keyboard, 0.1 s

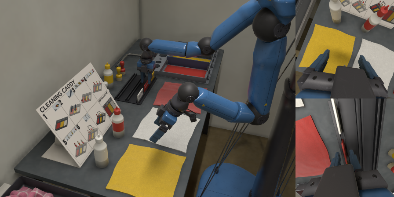R -9 820 1402, 0 100 0, -95 0 32, 31. L 34 729 854, -49 86 9, 19 0 98, 94. Base. Camera 1708, 0 56 83, 100 0 0

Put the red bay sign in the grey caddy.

R> f3
